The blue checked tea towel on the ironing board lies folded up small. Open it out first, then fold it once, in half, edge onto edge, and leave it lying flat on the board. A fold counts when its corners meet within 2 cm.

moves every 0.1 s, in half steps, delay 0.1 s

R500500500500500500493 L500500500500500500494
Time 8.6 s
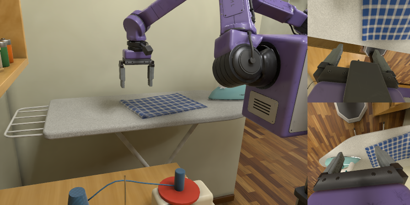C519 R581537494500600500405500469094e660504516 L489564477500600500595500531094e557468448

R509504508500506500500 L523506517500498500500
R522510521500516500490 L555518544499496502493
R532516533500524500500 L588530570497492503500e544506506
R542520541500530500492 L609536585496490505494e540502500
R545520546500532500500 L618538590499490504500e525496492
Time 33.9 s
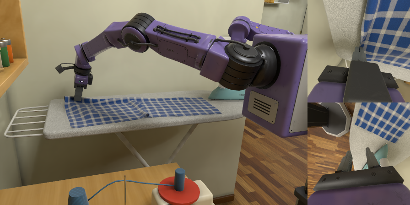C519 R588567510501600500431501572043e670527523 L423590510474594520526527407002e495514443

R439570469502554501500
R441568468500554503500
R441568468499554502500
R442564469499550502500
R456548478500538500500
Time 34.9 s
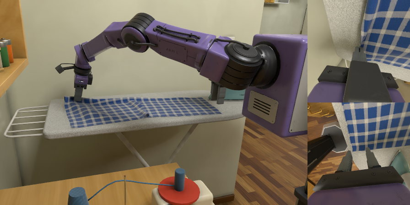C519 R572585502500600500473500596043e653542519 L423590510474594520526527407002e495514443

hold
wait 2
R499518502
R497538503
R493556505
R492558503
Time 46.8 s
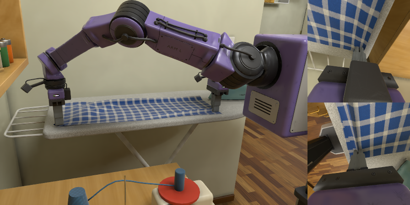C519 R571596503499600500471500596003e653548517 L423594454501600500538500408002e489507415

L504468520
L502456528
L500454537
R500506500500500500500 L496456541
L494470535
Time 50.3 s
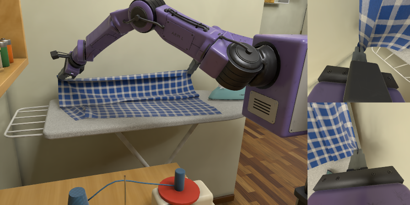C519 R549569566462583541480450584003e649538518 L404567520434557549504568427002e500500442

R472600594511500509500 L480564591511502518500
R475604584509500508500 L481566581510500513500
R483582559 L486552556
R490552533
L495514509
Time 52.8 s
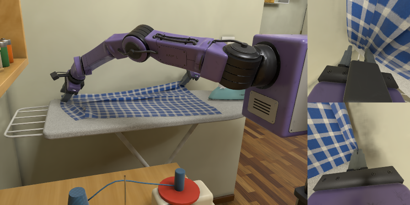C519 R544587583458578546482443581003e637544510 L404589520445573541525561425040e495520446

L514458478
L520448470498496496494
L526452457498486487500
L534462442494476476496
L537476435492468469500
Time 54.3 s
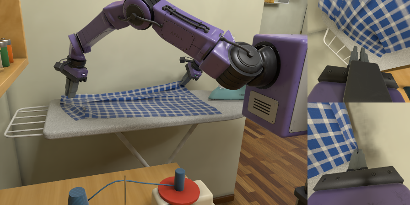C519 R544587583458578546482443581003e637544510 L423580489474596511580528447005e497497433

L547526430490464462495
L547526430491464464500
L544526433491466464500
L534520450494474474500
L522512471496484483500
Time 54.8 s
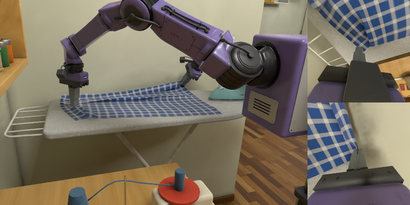C519 R544587583458578546482443581003e637544510 L431585476495600502594505467000e496497428

hold
hold
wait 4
L501498498
hold
hold
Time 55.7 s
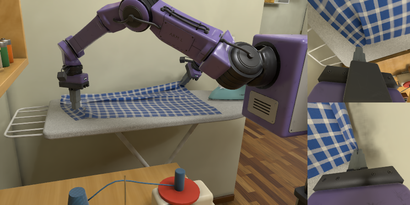C519 R544587583458578546482443581003e637544510 L433586473501600500596500471000e495498427

hold
hold
L507520498
L510540498
L510558495
L505560497
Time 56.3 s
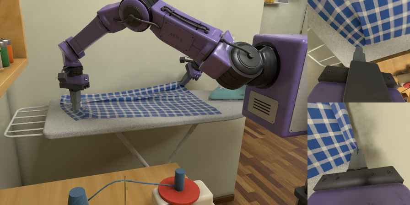C519 R544587583458578546482443581003e637544510 L433588473501600500596500471000e495498427

L503546497
hold
hold
hold
hold
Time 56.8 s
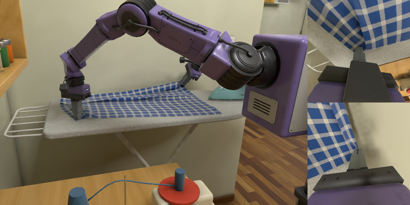C519 R544587583458578546482443581003e637544510 L434596472500600500596500471000e494501428

hold
hold
L500502500
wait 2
L498504499
L494504492
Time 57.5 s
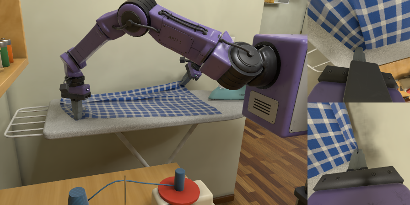C519 R544587583458578546482443581003e637544510 L434596472500600500596500471000e494501428

L486504483
L477504475
L472502468500498500500
L470504467
L472504468
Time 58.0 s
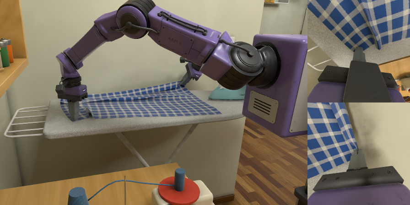C519 R545587583458578546483443581003e637544510 L431596469501600500596500471000e493503427

L472504468
L473504469
L478504476
L484504481
L488504480
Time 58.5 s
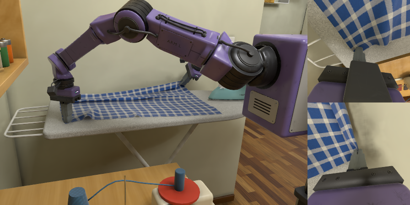C519 R544587583458578546482443581003e637544510 L427596464501600501596500472000e491505425

L489504472
L489504464
L488504458500498500500
L490504457
L490504457
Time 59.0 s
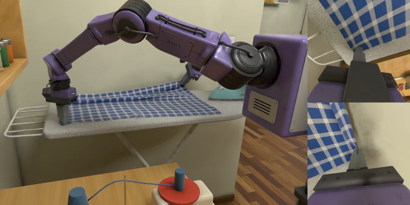C519 R544587583458578546482443581003e637544510 L425596459500600501596500472000e491505422

L490504457
L488504458
L492504467
hold
hold
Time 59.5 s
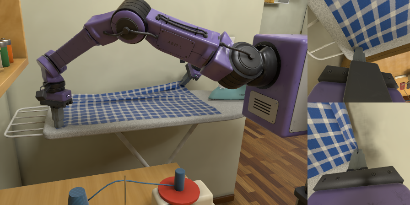C519 R545587583458578546483443581003e637544510 L423596452501600501596500473000e490505418

hold
hold
L497480500
L496458507500498500510
L490442536509488502500
L485440566520478504519
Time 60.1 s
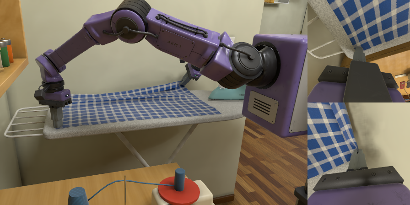C519 R544587583458578546482443581003e637544510 L422593452501600501596500473000e491503417

L482448592529468506500
L477456607533464507515
L474462614536462507500
L472464616536460507510
L471464617538460508500
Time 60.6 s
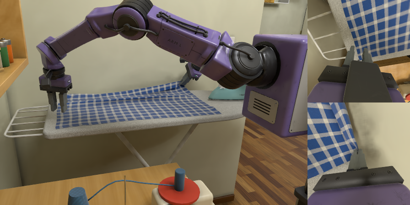C519 R544587583458578546482443581003e637544510 L419584467496599516599506491027e492503420

L472464616538460508505
L472472616536460510500
L471480614538462508500
L471492614538462508500
L469502613538462508500
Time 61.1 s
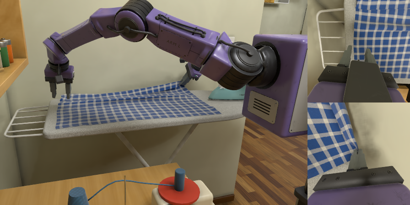C519 R544587583458578546482443581003e637544510 L414579489484592536598510519042e492505427

L469510613538460508500
L469514610538460511500
L469516610538460511500
L470516609538460511500
L469516607538460508500
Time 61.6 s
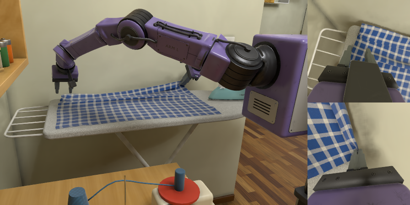C519 R544587583458578546482443581003e637544510 L409580510468580551589507545042e493512437

L470516603536462510500
L479512577528472508500
hold
L494502519
hold
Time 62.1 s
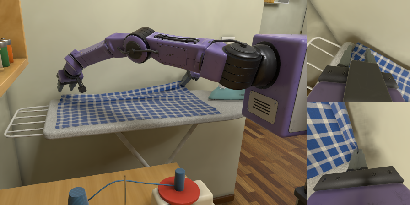C519 R544587583458578546482443581003e637544510 L404583527453567557577500563042e496523448

hold
hold
L500520503
L499538504
L499556504
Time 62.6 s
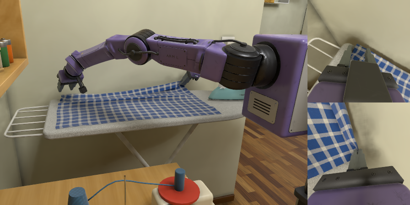C519 R544587583458578546482443581003e637544510 L404583528452566558577500564042e496525449

L498560506
L499546504
L500528503
hold
hold
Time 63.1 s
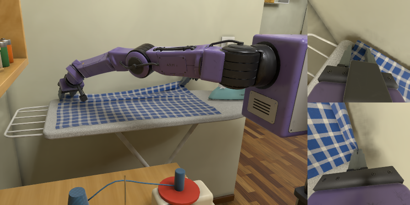C519 R544587583458578546482443581003e637544510 L403593529452566558577500564042e497536451

hold
hold
hold
L500502500
L500506500
L500508500
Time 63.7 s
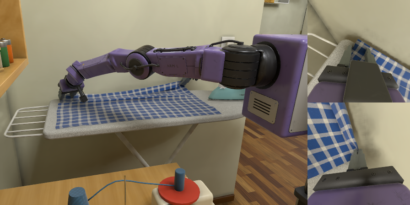C519 R544587583458578546482443581003e637544510 L403593529452566558577500564042e497536451

L500510500
L500512500
hold
hold
hold
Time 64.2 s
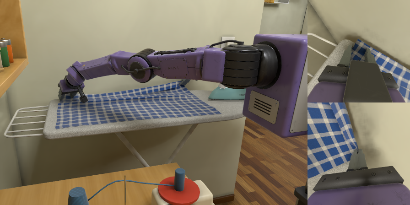C519 R545587583458578546483443581003e637544510 L403593529452566558577500564042e498539451

hold
L500512500498500499490
L503510503
L506510505498500499490
L510512506498500499490
L512510508498500499490
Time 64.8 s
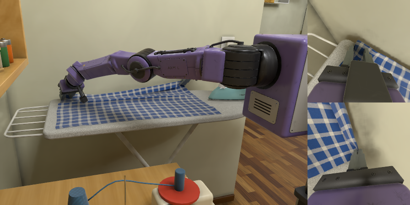C519 R544587583458578546482443580003e637544510 L403593529451566558576500565031e497539451

L513510509500500497490
L513510509500500497490
L513510509500500497494
L512512510498500499494
L512512510
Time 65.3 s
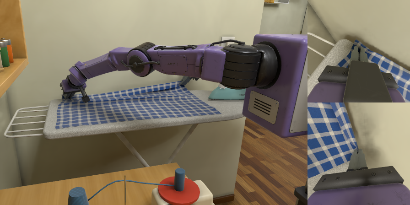C519 R545587583458578546483443580003e637544510 L405593530451565558576500565008e497534452

L512512510
hold
L508510506497500497500
hold
hold
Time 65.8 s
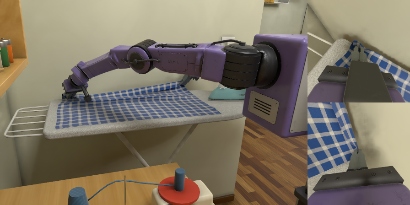C519 R545587583458578546483443580003e637544510 L406593532450565557576500565004e497532452

L504512501500500497495
hold
hold
L502512501
hold
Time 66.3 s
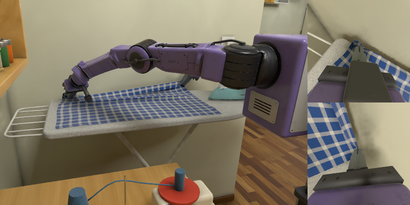C519 R545587583458578546483443581003e637544510 L407593532451565557576500566002e497532452

hold
hold
hold
L502492507499500504500
L503474515501500511500
L501456527504500520500
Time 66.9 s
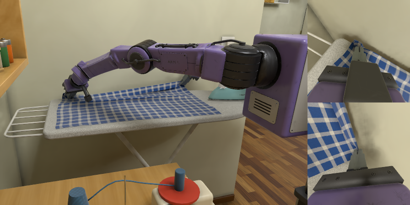C519 R544587583458578546482443581003e637544510 L407593532450565557576500565002e498531452

L496446536508498525500
L492444543509496526500
L488452548510496525500
L492468540508496518500
L494482526505498512500
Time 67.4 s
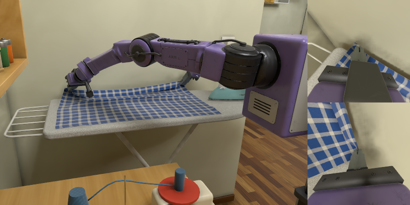C519 R544587583458578546483443581003e637544510 L406585538442556559574507567002e500528455

hold
hold
hold
hold
hold
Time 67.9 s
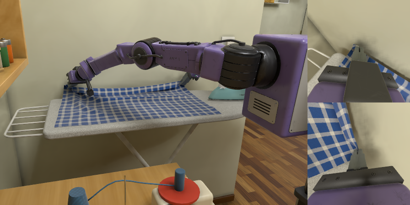C519 R544587583458578546482443581003e637544510 L405582542438551560573509567002e501530457

R507468477495500496500e519496511 L508476478495500496500
R515438452492500494500e532490524 L516452453494500492500
R523414430488502490500e545474530 L523432430491500489500
R529412417486502488500e543468529 L530430413489500485500
R532422404482502484500 L532438398484502481500
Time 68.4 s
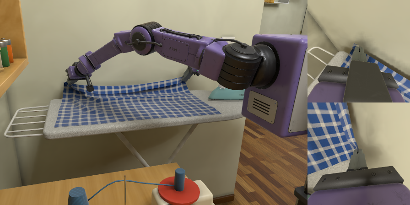C519 R546579577460581543481447583003e641543513 L407576536440555558574509567002e500518454

R534434392479502482500 L534448390481502479500
R538450382477500478500 L534460380480502477500
R540464373475500476500 L538468372478502476500
R544478372475502476500 L539480368480500475500
R545492370475502476500 L541494366480500475500
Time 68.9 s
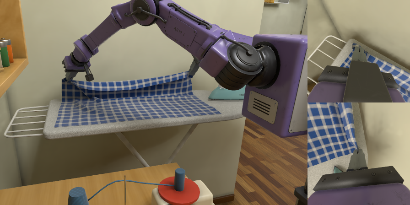C519 R552568556470590533476460589003e648536517 L413567515448568552576507565002e501495440

R545510370474502478500e518490507 L541512369480500475500
R547524371474502478500e513500506 L539526371477502475500
R547536374474502478500e507512504 L538538372477502475500
R546544376475502476500 L538544375478502476500
R545550383477502478500 L537552379480502477500
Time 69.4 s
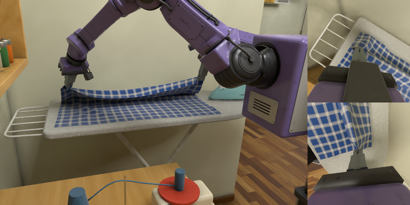C519 R560570532483597519473477594003e651534519 L420569491460581543577504564002e504485427

R542556389478500479500 L536556386481502479500
R540562398479500482500 L533564394483502480500
R539568405480500483500 L531570403484502481500
R536570412482502484500 L528572408486500483500
R533568418483502486500 L526570417486500485500
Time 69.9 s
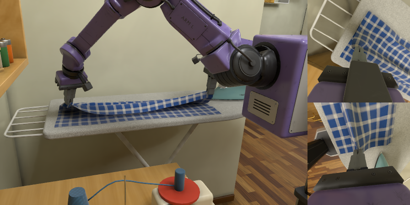C519 R567581512495600506472493596003e652538519 L427581470472590533578501563002e503484418

R525552440 L521554439489500488500
R516530463492500494500
hold
hold
hold
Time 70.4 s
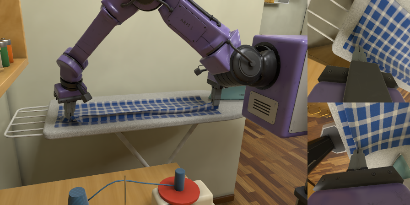C519 R571589503501600500473501596003e653544518 L429589461477593528578500563002e501486416

R500500500
hold
R499508502 L500504500
R498520506 L497516500
R495530509 L496524502
R494532513 L492528503
R494528516e500520494 L492526506
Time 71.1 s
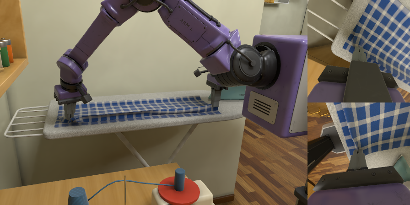C519 R571591503501600499472501596003e653545518 L429590461478593528578500563002e500487416

R493524520 L492524509
R496518517 L495518512
R497510513
hold
hold
